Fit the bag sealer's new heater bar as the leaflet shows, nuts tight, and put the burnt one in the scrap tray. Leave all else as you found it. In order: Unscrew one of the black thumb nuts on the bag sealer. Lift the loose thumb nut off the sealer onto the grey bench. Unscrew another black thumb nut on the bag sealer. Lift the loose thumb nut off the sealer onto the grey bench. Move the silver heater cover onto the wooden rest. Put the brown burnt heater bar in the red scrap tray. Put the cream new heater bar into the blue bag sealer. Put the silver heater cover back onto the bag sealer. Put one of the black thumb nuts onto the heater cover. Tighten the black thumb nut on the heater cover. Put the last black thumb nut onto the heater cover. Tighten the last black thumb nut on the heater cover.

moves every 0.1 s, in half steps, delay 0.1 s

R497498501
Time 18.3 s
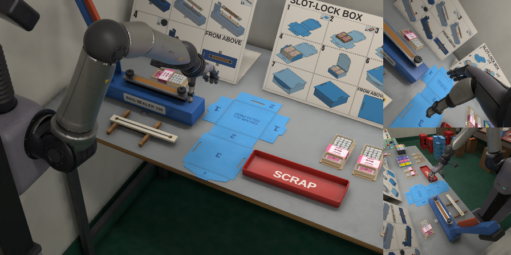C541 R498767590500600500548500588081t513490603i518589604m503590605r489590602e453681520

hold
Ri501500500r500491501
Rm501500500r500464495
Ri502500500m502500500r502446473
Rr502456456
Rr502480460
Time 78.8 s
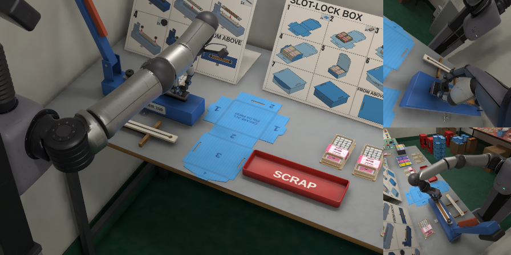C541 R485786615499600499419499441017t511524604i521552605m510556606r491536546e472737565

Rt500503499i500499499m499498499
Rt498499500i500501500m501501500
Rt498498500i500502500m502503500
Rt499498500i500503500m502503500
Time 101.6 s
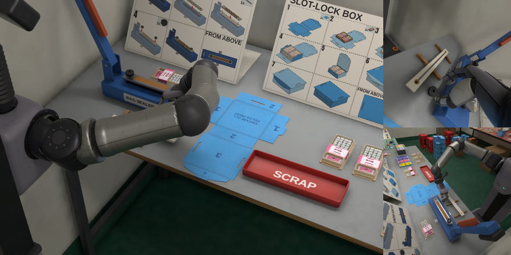C541 R479793597500600500413500549036t513515604i521564605m505563605r491534555e493728518

R496430503500530500500
R491430509500538500500
R483434521500542500500
R472444535500542500500
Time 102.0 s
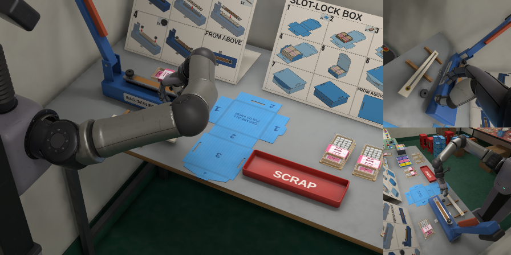C541 R479783598500600500422500562036t513515604i521564605m505563605r491534555e492725514

R460458545500542500500
R452474554500544500500
R448486557500544500500
R445494558502544501500
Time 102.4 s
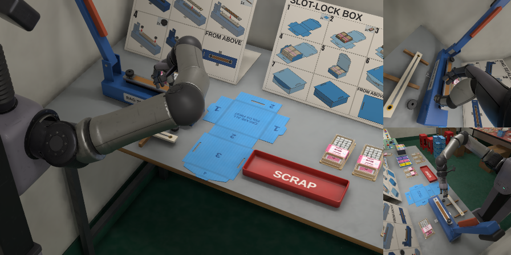C541 R472777605500600499439501580036t513515604i521564605m505563605r491534555e490719515

R445498558502544501500
R445498558502544501500
R447498559500544500500
R450498558500544500500
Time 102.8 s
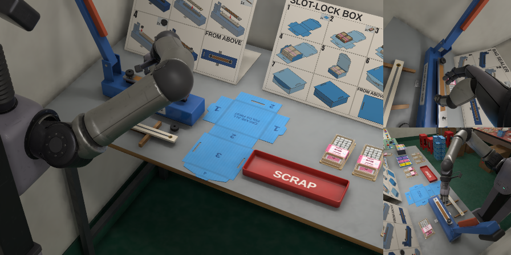C541 R463776616500600500464500593036t513515604i521564605m505563605r491534555e482706527

R453498557501542498500
R453498555503540499500
R452496553503540499500
R452496548500538500500
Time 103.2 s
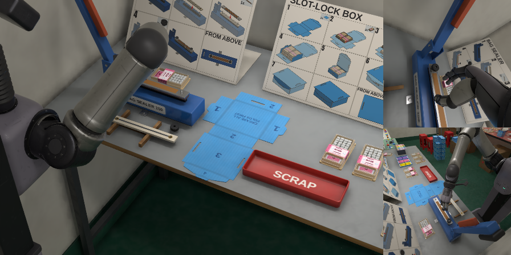C541 R456776624500600500484500599036t513515604i521564605m505563605r491534555e471697536

R453498546500534500500
R457500544500528500500
R460504541500520500500
R467510535
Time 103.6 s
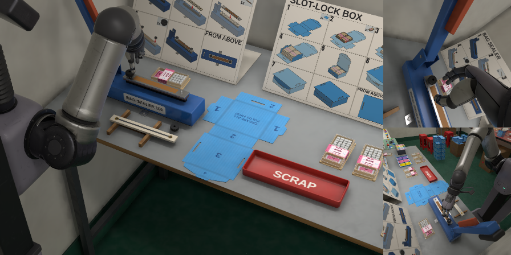C541 R448776633500600500505500600036t513515604i521564605m505563605r491534555e450690549

R476518526
R486526515
R493524505
R497516501
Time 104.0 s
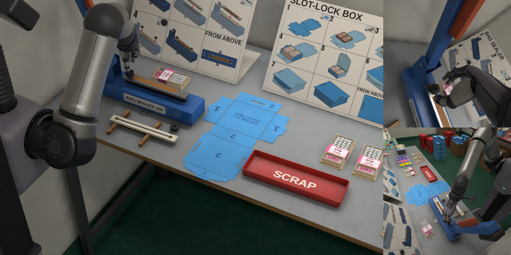C541 R445780636500600499507501600036t513515604i521564605m505563605r491534555e447691553

hold
hold
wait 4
R501500498
hold
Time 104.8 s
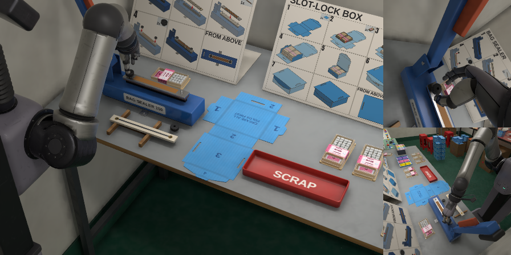C541 R445781637500600500506500600036t513515604i521564605m505563605r491534555e446692554

hold
hold
hold
Re508502497
Re520506496
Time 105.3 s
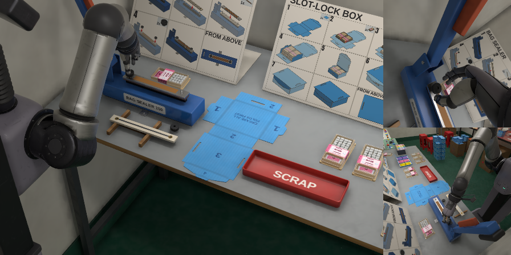C541 R445781636500600500506500600036t513515604i521564605m505563605r491534555e447692554

Re532510493
Re541514493
Re549518490
Re556524489
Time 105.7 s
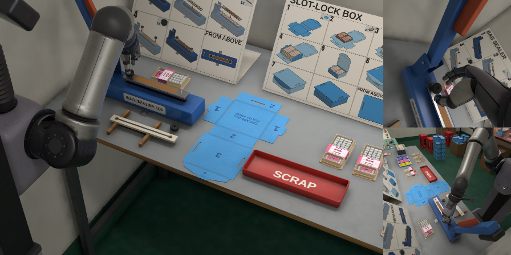C541 R445781636500600499506501600036t513515604i521564605m505563605r491534555e451694553

Re566532487
Re573542486
R500498500501504498500t500502501i499500501m500499500e561540489
R499500502501510498500t501512499i499495500m500494499r500500499e530522497
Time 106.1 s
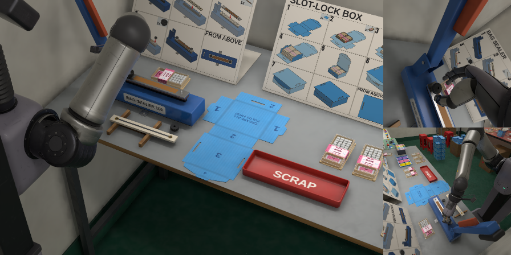C541 R445781636500600499506501600036t513515604i521564605m505563605r491534555e461698551

R497502501501518498500t500503500i499499500m500498500r501500500
R496504500502526501500t500499500i500499500m500501500
R496506500500532500500r500500501
R497508501500536500500
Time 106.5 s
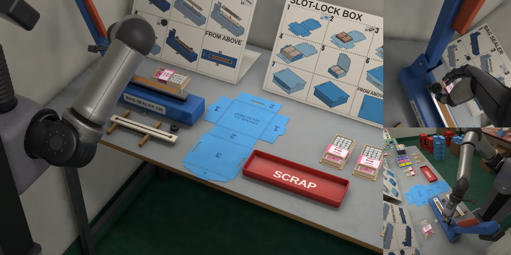C541 R445782637500600500519500598031t513518604i520563605m505562605r492534555e461699552

R499508502500540500500
R499508502500542500500t500499500
R500508500500544500500e461494521
R498510499500544500500e464498520
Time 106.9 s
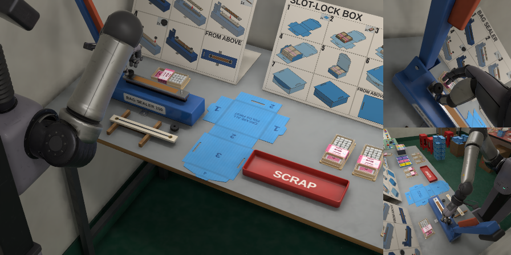C541 R445783637500600500539500592033t513517604i520562605m505563605r492534556e456698555

R498510499501544498500e465502521
R498510499501544498500
R498510499501538498500
R498508499500530500500
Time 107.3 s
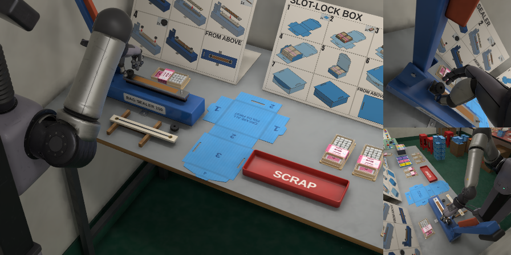C541 R445785637500600500563500578033t513517604i520562605m505563605r492534556e449698559

R498508499500518500500
R496506498
R498506499
hold
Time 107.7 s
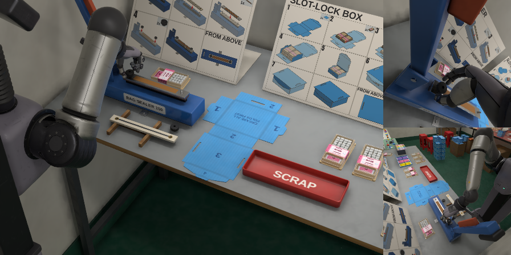C541 R445787637500600500569500572033t513517604i520562605m505563605r492534556e447698561

hold
hold
R496498500t500503500i500497500m500497500
R493498501t500511500i500488500m500489500
Rt500505500i500498500m500498500r500500499
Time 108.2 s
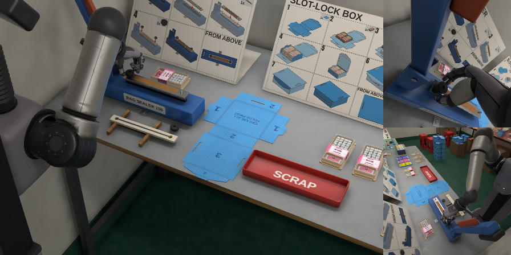C541 R445787637500600500569500572032t513517604i520562605m505562605r492534556e447699561

Rt501517496i499492498m499493498r500500498
Rt503528488i498488495m499488494
Rt505535482i498483493m499483492r500500497
Rt505533483i498484494m500485493
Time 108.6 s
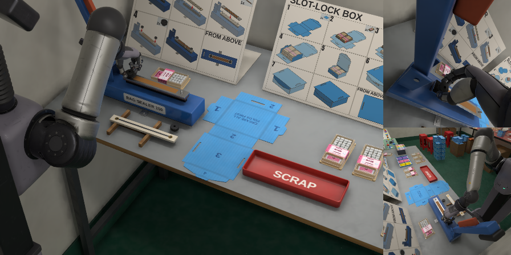C541 R445787637500600500569500572018t512525604i520556605m505556604r492534554e446699561

Rt505533483i498482494m500484493r500500498
Rr500500498
Rr500500498
Rr500500498
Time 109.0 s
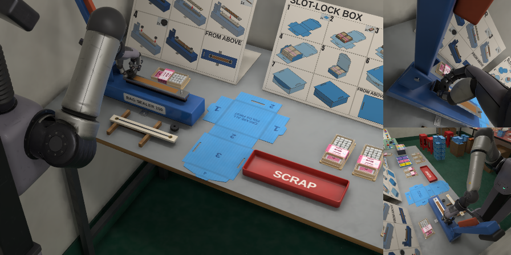C541 R445787637500600500569500572017t512526604i521554605m505555604r492534552e446699561

hold
R499498502500492500500t505534482r500501498
R499498502500476500500
R499498502500458500500
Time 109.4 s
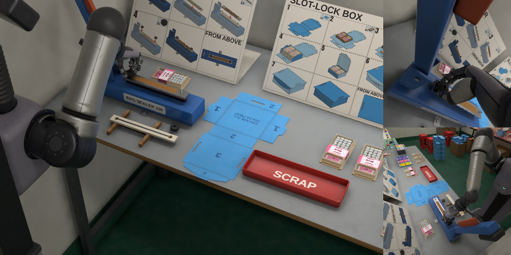C541 R445787637500600500568500574016t512526604i522554605m505555604r492535549e446699561

R501498503500442500500r500501498
R501498503500432500500e557506474
R501498503500426500500
R501498503500422500500
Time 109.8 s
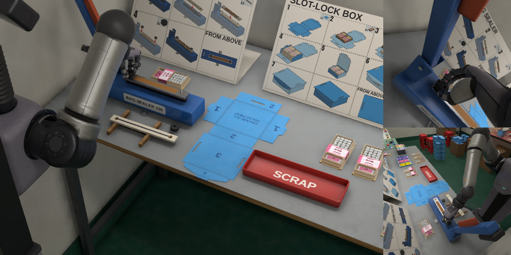C541 R445787637500600500541500591016t512525604i522554605m505555604r491536547e452698558

R501498503502418501500
R499498502502416501500e599564470
R498498504502416501500
R496498503502420501500
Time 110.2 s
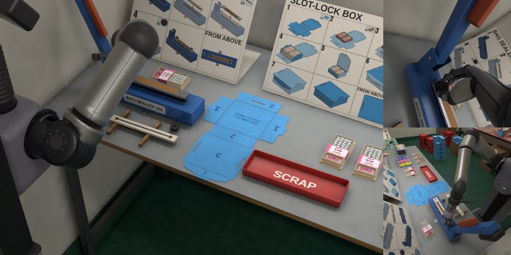C541 R445787637500600499497501600016t512525604i522554605m505555604r492536547e465704554

R498498504502424501500
R496498503502430501500
R496498503502436501500
R496496503502450501500
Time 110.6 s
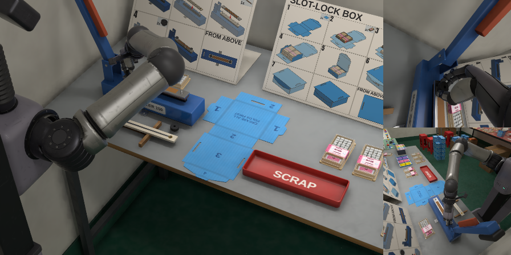C541 R445787637500600500456500590016t512525604i522554605m505555604r492536547e479719550

hold
R496496503500486500500
hold
hold
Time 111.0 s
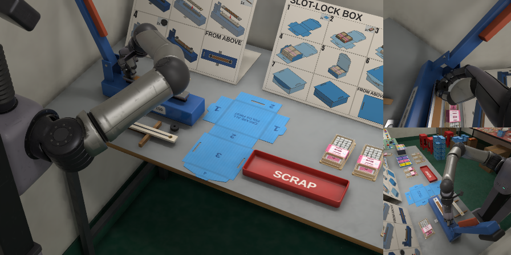C541 R445787637500600500441500581016t513525604i522554605m505555604r492536547e481726550

hold
R496498503502480501500
R496498503502460501500i496483493m500485494
R496498503502438501500
R495498502500426500500
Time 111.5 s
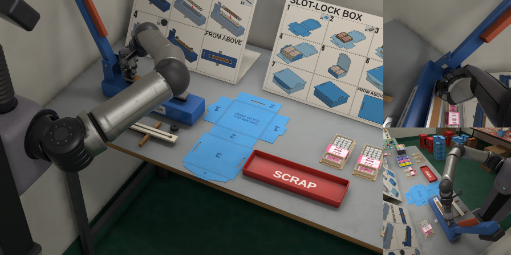C541 R445787637500600500434500576017t513525604i521554605m505555604r492536547e482729551

R495498502500416500500e475552548
R496498500500410500500
R496498500502406501500
R494498499502406501500
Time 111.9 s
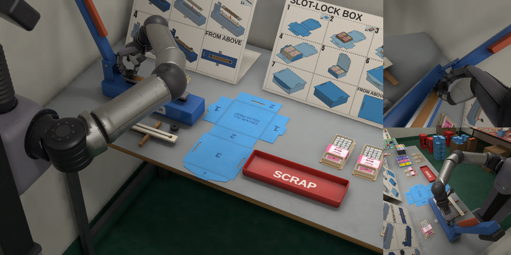C541 R445787637500600499408500540017t513525604i521554605m506555605r492536547e478736558

R495498497500408500500
R495498497500412500500
R495498497500420500500
R495498497500432500500
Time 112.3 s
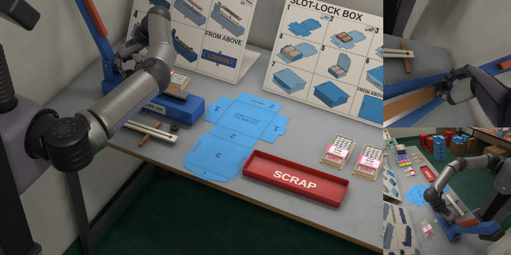C541 R445787637500600500401500489017t513525604i521554605m506555605r492536547e467740569

R495498497500454500500
hold
hold
hold
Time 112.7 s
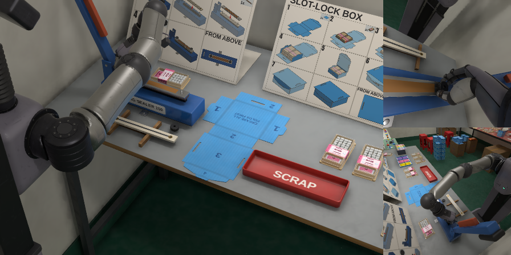C541 R445787637500600500408500460017t513525604i521554605m506555605r492536547e455742576

hold
Rt504527488i497486495m499488495
Rt501510498i499495499m499496499
Rt500499500i500501500m500501500
Rt500498500i500502500m500502500
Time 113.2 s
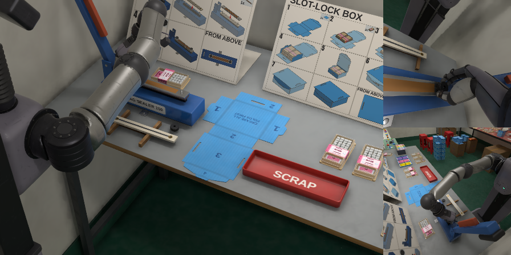C541 R445787637500600500409500459019t513523604i521554605m506555605r492536547e455742577

Rt500498499i500504500m501504500
Rt500498499i500505500m501505500
Rt500494500i500506500m500506500r500499504
Rt500494500i499504500m499503500r500498505
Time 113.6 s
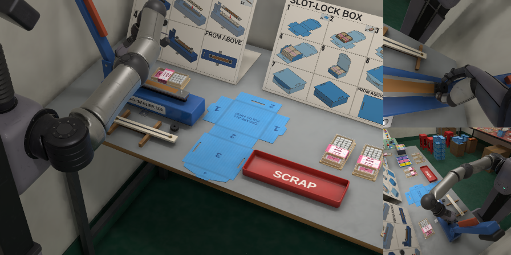C541 R445787637500600500409500459027t512520604i521559605m507560605r492536547e455742577

Rt500497500r500498506
Rr500499505
R498498499500502500500
R498498499500518500500r500500502
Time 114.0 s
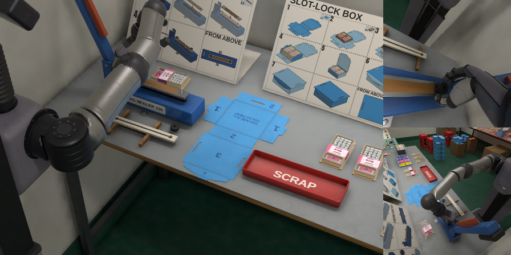C541 R445787637500600500409500459033t512516604i520562605m506562605r492534554e455742577

R498496499500536500500
R501496498500554500500
R502496496500562500500e581494448
R501496498500570500500
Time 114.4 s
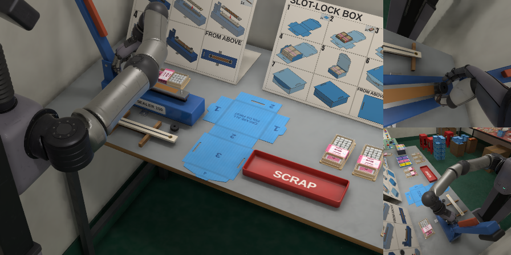C541 R445787637500600500401500483033t512516604i520562605m506562605r492534555e465740571

R500494500500576500500
R498494499502580501500
R498496499502584501500
R496496498502588501500
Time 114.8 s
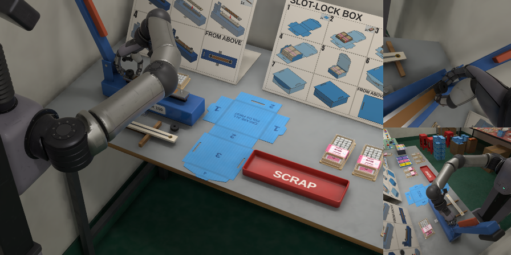C541 R445787637501600500402501521033t512516604i520562605m506562605r492534555e474739563

R498498499501590503500
R498498499501594503500e529454449
R498500499501594503500
R496500498500596500500
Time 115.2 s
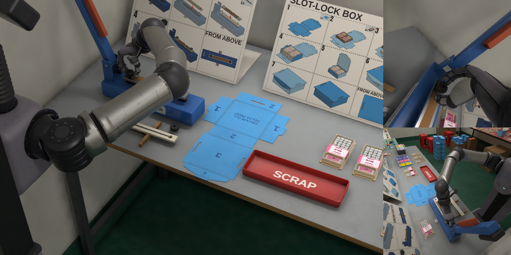C541 R445787637500600500426500567033t512516604i520562605m506562605r492534555e481732553

R496500500500596500500
R493500501500594500500e440386504
R496500500502594501500
R496500500502592501500e394390527
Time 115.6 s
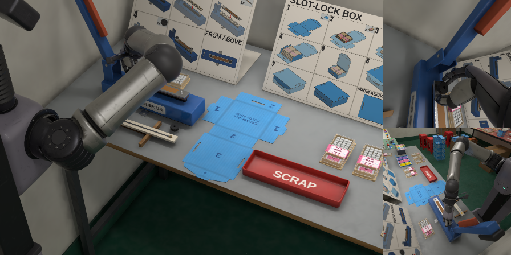C541 R445787637501600499471501596033t512516604i520562605m506562605r492534555e477717550

R500498500502590501500
R500496500502588501500
R500496500500584500500
R499496502500580500500
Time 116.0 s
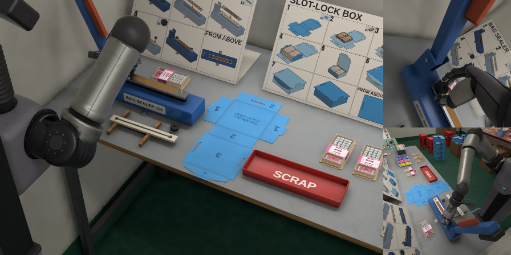C541 R445787637500600500521500598033t512516604i520562605m506562605r492534555e460701555

R497498501500574500500
R497498501502566501500
R496498498500558500500
R498498499500540500500
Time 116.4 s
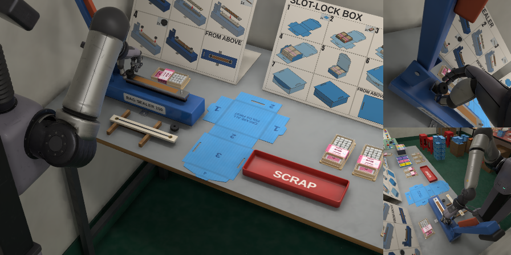C541 R445787637500600500559500581033t512516604i520562605m506562605r492534555e448698559

Re489504508
hold
hold
hold
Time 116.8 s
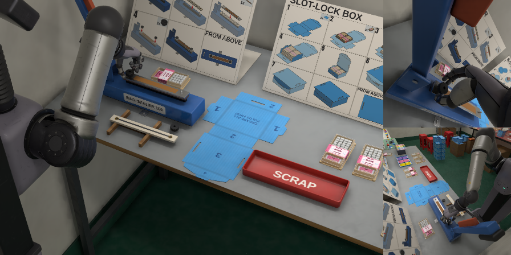C541 R445787637500600500569500572033t512516604i520562605m506562605r492534555e445698561

Rt500503500i500497500m500496500
Rt500511500i500489500m500489500
hold
Rt501503500i499499500m500499500
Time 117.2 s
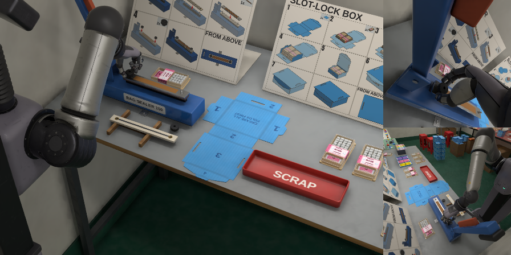C541 R445787637500600500569500572022t512521604i520556605m506556605r492534555e445698561

Rt502515496i498496498m499495497r500500499
Rt503528488i498489495m499488493r500500497
Rt504535483i498484494m499484492
Rt504533484
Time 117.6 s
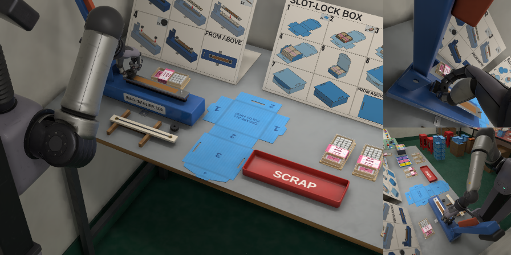C541 R445787637500600500569500572018t512524604i520554604m505555604r492534553e445698561

R500498500501496498500t505534483i497483494m499482492r500500498
R500498500501478498500r500500498
R502498501500456500500r500500498
R502498501500436500500i498482493r500500498e552502474
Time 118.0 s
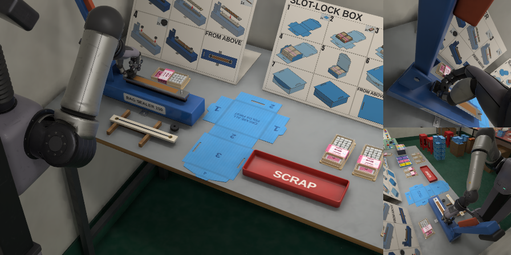C541 R445787637500600500562500579017t513524604i519554605m503553604r492534550e447698560

R500498500500422500500
R500498500500412500500t501534483m501485493r500501498
R498498499500404500500e602540463
R497498501500402500500e623572461
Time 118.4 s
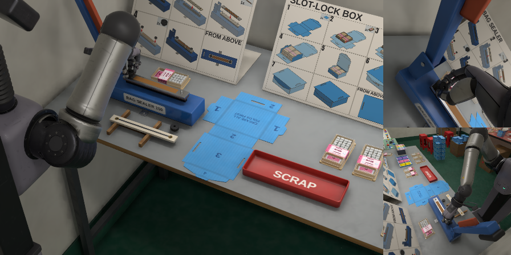C541 R445787637500600499526501597016t516525604i519554605m502552604r492534549e455699557

R497498501502402501500t499531485i499483494m502486493r500501499
R497498501502402501500t497526489i499487495m503489495r500501499
R497498501502398501500t498529487i499486495m502487494
R497498501502394501500t500533484i498484494m501485493r500501499
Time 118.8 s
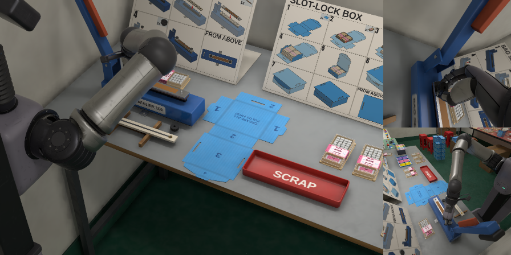C541 R445787637500600499471501596017t513524604i520553605m505554605r492535547e474712551

R497498501502390501500t502535483m500484492
R497498501502386501500
R497496501500386500500t504534483m498483492
R497496501500388500500t506534483e457558566
